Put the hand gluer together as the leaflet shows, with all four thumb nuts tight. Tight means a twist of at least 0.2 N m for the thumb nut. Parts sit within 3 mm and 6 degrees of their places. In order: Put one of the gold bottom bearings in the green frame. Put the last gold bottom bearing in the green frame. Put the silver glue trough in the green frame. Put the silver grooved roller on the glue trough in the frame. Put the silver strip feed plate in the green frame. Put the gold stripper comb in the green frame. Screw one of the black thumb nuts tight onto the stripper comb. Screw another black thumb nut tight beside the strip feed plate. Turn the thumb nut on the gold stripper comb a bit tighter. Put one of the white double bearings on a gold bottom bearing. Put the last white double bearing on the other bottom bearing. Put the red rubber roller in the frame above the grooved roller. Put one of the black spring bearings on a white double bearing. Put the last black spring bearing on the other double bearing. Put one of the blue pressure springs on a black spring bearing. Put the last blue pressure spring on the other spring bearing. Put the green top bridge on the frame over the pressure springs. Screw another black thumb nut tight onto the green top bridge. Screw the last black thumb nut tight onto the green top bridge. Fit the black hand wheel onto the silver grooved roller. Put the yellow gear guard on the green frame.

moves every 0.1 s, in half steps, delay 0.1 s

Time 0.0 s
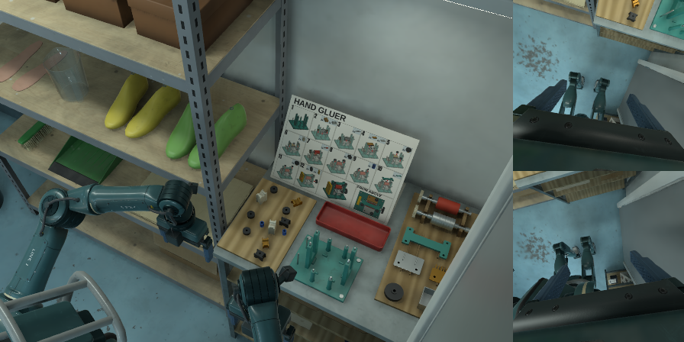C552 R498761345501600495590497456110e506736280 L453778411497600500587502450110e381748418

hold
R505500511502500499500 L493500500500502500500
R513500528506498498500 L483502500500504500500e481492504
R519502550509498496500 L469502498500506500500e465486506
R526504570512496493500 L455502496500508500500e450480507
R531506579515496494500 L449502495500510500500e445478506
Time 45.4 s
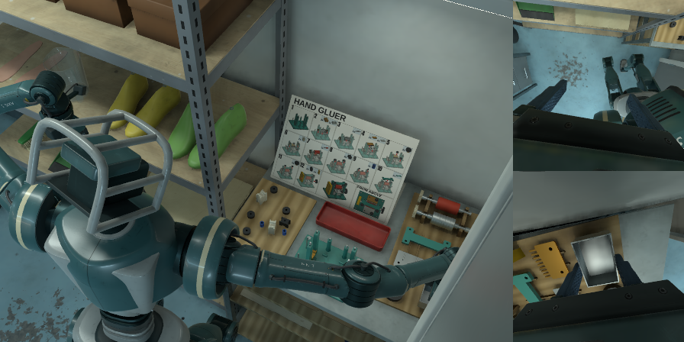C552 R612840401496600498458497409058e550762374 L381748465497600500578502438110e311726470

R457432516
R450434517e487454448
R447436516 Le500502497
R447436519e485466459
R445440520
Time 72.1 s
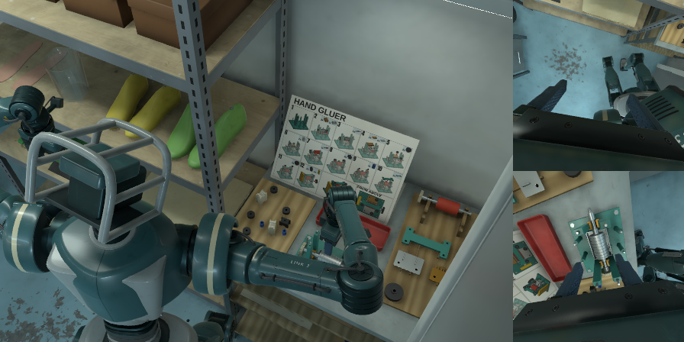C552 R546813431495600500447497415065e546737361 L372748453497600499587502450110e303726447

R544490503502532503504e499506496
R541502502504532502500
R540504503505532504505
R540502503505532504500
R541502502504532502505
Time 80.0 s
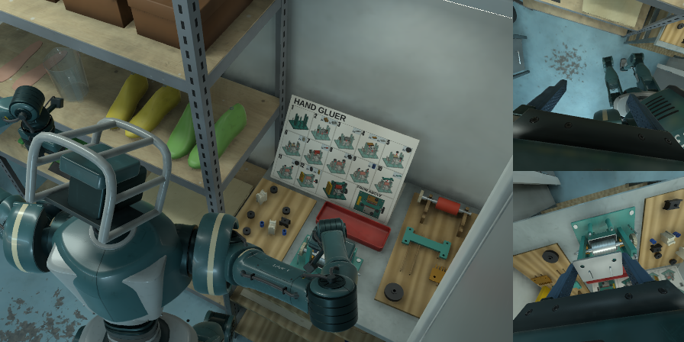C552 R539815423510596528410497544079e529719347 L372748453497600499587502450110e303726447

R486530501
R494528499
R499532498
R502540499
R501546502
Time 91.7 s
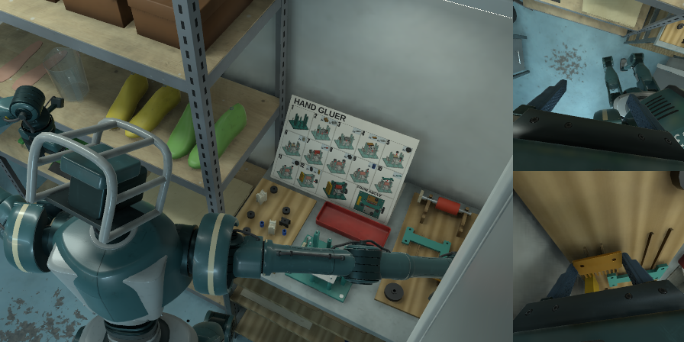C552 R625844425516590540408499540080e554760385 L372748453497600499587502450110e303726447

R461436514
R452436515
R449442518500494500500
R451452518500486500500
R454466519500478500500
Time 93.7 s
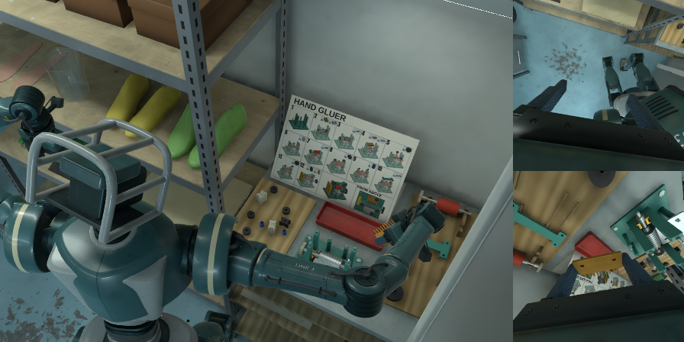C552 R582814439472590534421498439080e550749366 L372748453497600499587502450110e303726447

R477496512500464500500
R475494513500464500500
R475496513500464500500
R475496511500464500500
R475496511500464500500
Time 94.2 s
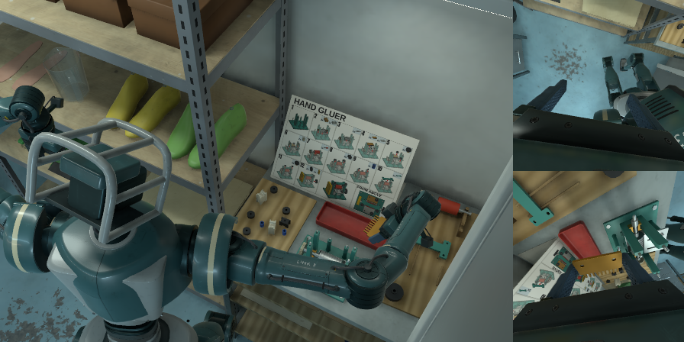C552 R575813441463590522447499416080e551751371 L372748453497600499587502450110e303726447

R474496509500464500500
R473494510500464500500
R474494509500464500500
R482496506498474501500
hold
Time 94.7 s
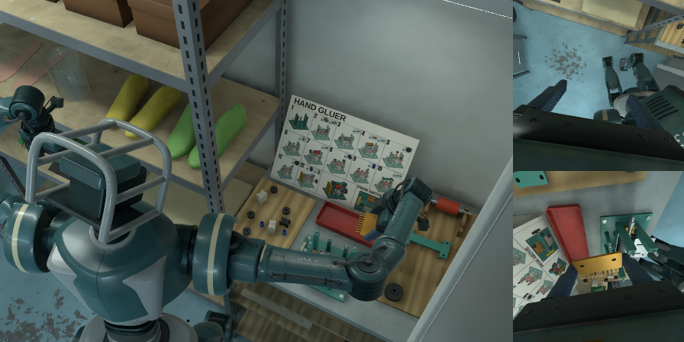C552 R570812443457590509476498403080e553752377 L372748453497600499587502450110e303726447

hold
hold
R491498504500484500500
R481498509500468500500
R477496509500464500500
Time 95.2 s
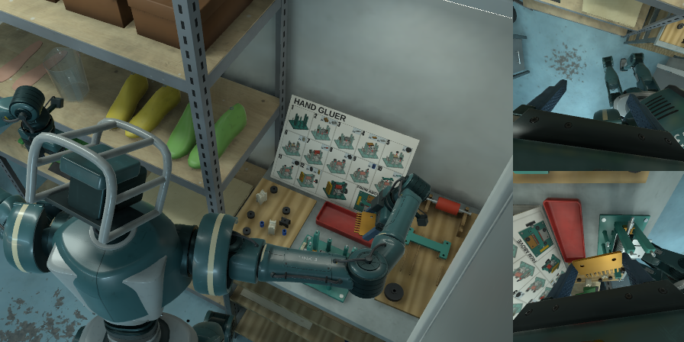C552 R568812443457590504488498401080e553753379 L372748453497600499587502450110e303726447

R479494508500464500500
R481496504501462502500
R481500501501464502500
R483500497500464500500
R483500497500464500500
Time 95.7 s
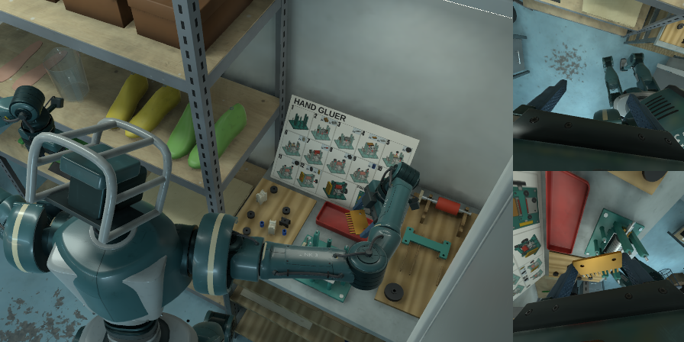C552 R564811444458590489522499403080e554755384 L372748453497600499587502450110e303726447

R483500497500464500500
R483500497500464500500
R483500497500464500500
R483500497498462501500
R484500499498462501500
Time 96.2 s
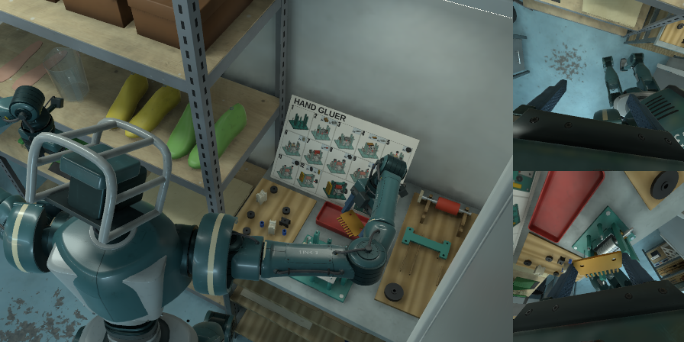C552 R560811443464590475555499416080e554756387 L372748453497600499587502450110e303726447

R486500501500464500500
R484500499500464500500
R483500497500464500500
R484500499500464500500
R484502499500466500500
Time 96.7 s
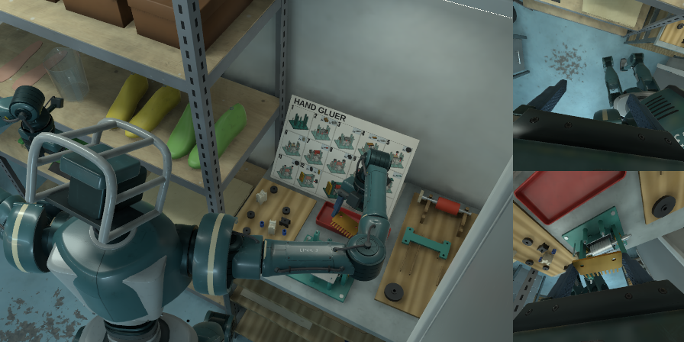C552 R557812443475590464580499440080e554757390 L372748453497600499587502450110e303726447

R485510496500468500500
R485518493500474500500
R489530488500486500500
R492534486
R496530491
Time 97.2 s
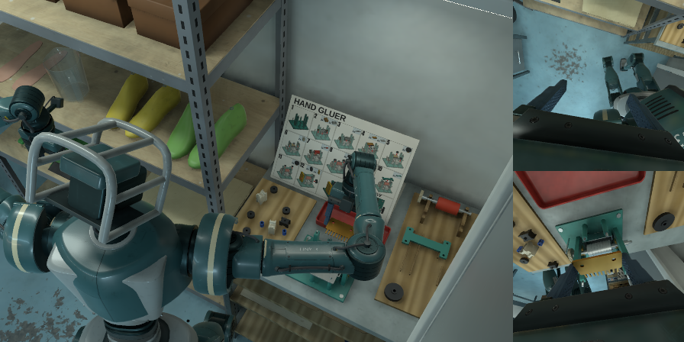C552 R555818441482590460590498456080e554758390 L372748453497600499587502450110e303726447

R498524497500500500500
R499526498
R500532500
R499536498
R499534498
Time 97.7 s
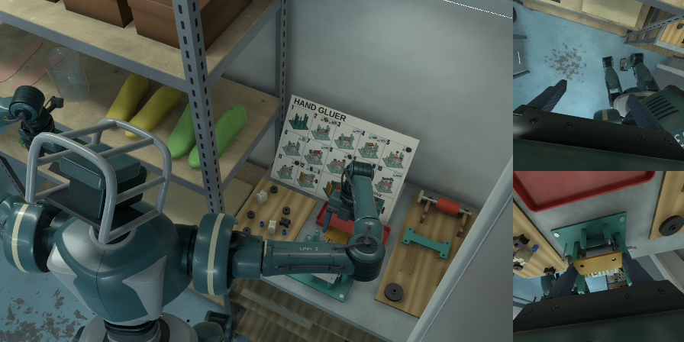C552 R554826441482590460590498456080e554759390 L372748453497600499587502450110e303726447

R499526498
R499520498
hold
R500502500
hold
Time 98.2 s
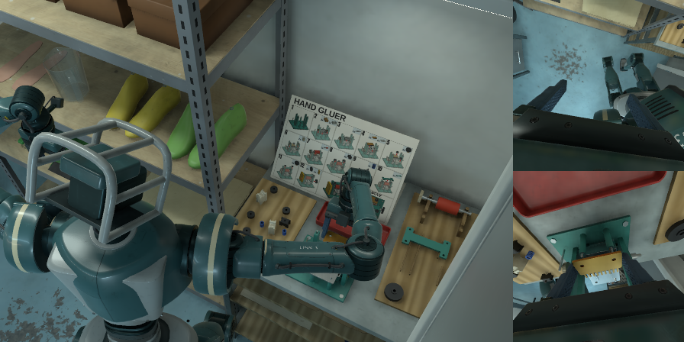C552 R554831440482590460590498456080e554760391 L372748453497600499587502450110e303726447

hold
R500502500
R500506500
R498510501
R498508501
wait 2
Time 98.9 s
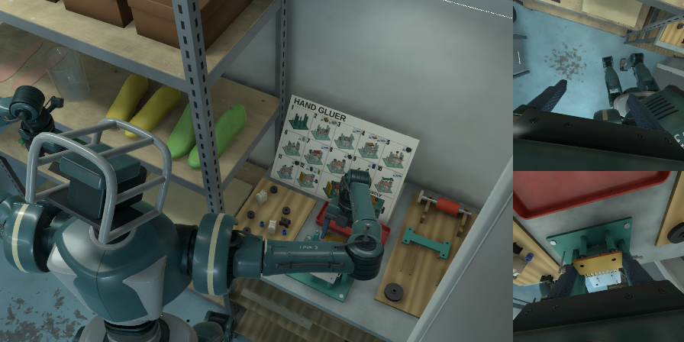C552 R554833440482590460590498456080e554760392 L372748453497600499587502450110e303726447

R500502500
R500504500
R500506500
R500506500
R500506500
R500506500
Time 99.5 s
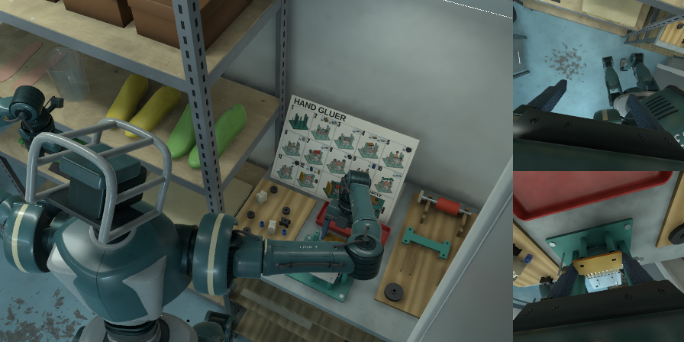C552 R554834440482590460590498456080e554761392 L372748453497600499587502450110e303726447

R500504500
R500504500
R499504498
R499504498
R500504500
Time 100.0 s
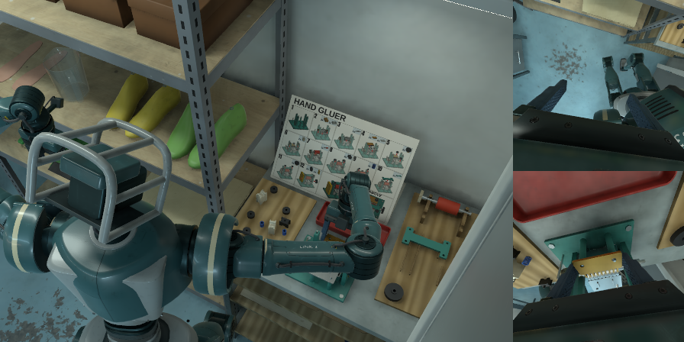C552 R554836440482590460590498456080e554761392 L372748453497600499587502450110e303726447

R500506500
R500506500
hold
hold
R500504500500500500514
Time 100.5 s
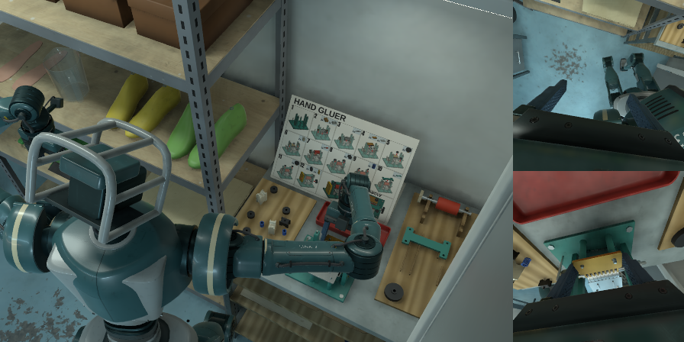C552 R554837440482590460590499456080e554761393 L372748453497600499587502450110e303726447

R500504500500500500508
hold
hold
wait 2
R501484502
R502466506
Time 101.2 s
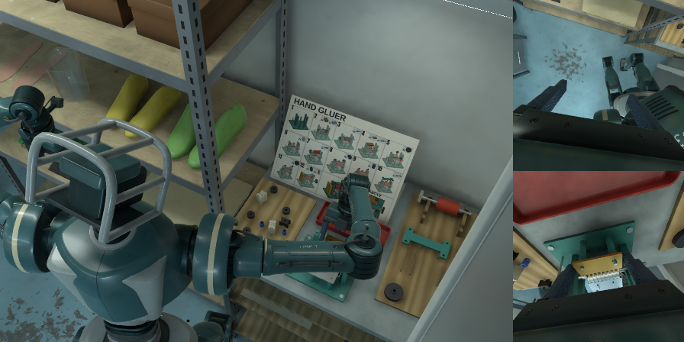C552 R554836440482590460590499456088e554761392 L372748453497600499587502450110e303726447

R503446515502500499500
R507438527503498498500
R509444546509498496500e500492517
R503460562514498492494
R479486563516498491500
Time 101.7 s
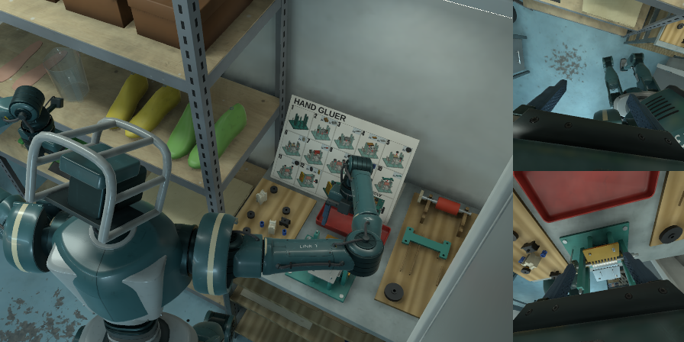C552 R555822452487594467590498457082e554759395 L372748453497600499587502450110e303726447

R453508554514498492494
R441516551514500492494
R439516549514500492494
R439516549515500494494e497504527
R439516549517500493494
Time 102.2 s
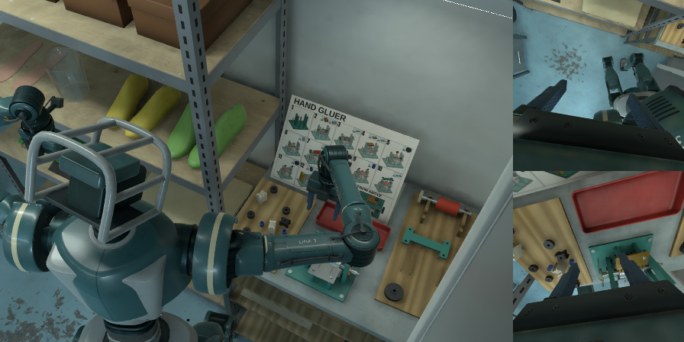C552 R540826464493597479590497457070e553762402 L372748453497600499587502450110e303726447

R442518550516500491494
R444526546512500493494
R445536540512500496494
R443544534512500496494
R445546530511500495494
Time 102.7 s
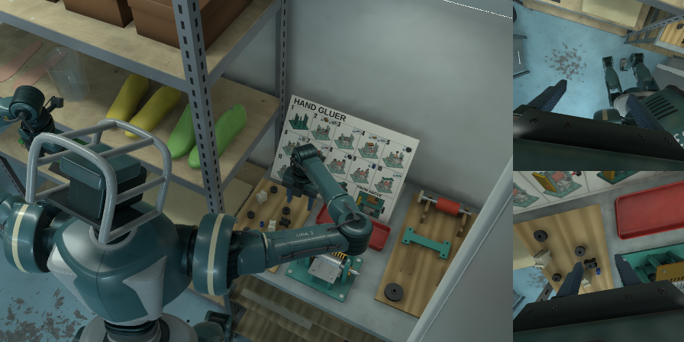C552 R525834476499600491590497457055e550767412 L372748453497600499587502450110e303726447

R452546525509500496494
R473542517506500498494
R492538506502500499494
R501522502500500500494
R502508499500500500495
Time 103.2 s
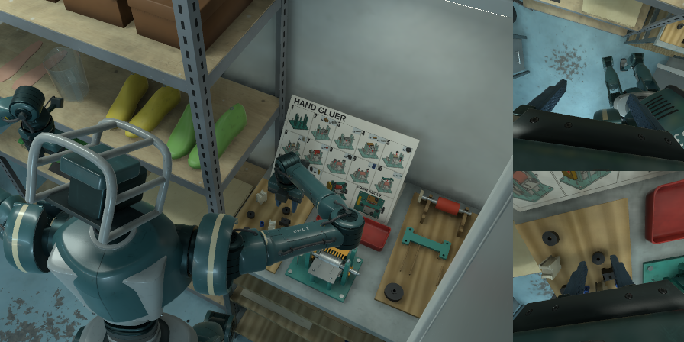C552 R518844480501600495590497457040e547771417 L372748453497600499587502450110e303726447

R500500500
hold
R500500500
R500506500
R500514500500504500500
R498518501
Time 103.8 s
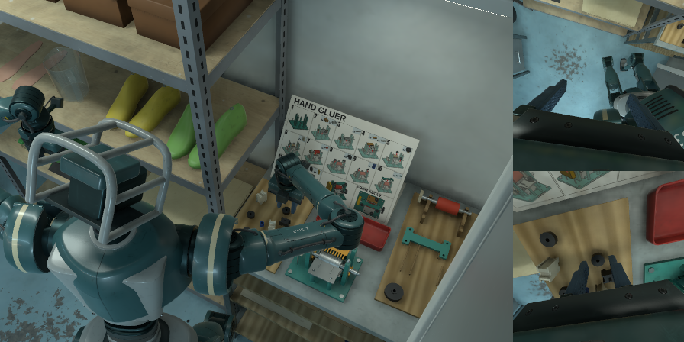C552 R518846480501600495590497456038e547772417 L372748453497600499587502450110e303726447

R498516501500504500500
R500516500500504500500
R500516500500504500500
R500510500
hold
